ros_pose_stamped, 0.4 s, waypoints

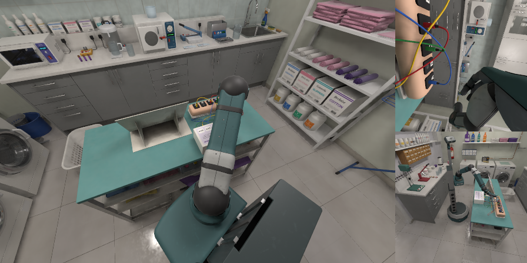R 439 -670 199, -10 -82 -56, 95 -25 20, 10, tips 18 29 106, 18 65 107, 6 43 74. Base. Head -44 50. Camera -5 120 815, 46 -44 -77, -69 -72 0
pose: {position: {x: 0.4390, y: -0.6698, z: 0.1987}, orientation: {x: 0.729, y: 0.498, z: -0.310, w: 0.353}}
gripper: {position: 0.0096}
thumb: {thumb_x: 0.0176, thumb_y: 0.0294, thumb_z: 0.1064}
index: {index_x: 0.0175, index_y: 0.0650, index_z: 0.1073}
middle: {middle_x: 0.0061, middle_y: 0.0430, middle_z: 0.0742}
base: {forward: 0.0000, left: 0.0000, turn_left: 0.000}
head: {pan: -0.761, tilt: 0.881}

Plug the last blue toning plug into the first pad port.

pose: {position: {x: 0.4252, y: -0.6245, z: 0.2402}, orientation: {x: 0.836, y: 0.468, z: -0.188, w: 0.216}}
gripper: {position: 0.0099}
thumb: {thumb_x: 0.0169, thumb_y: 0.0293, thumb_z: 0.1061}
index: {index_x: 0.0175, index_y: 0.0648, index_z: 0.1072}
middle: {middle_x: 0.0061, middle_y: 0.0432, middle_z: 0.0745}
base: {forward: -0.0001, left: 0.0000, turn_left: 0.000}
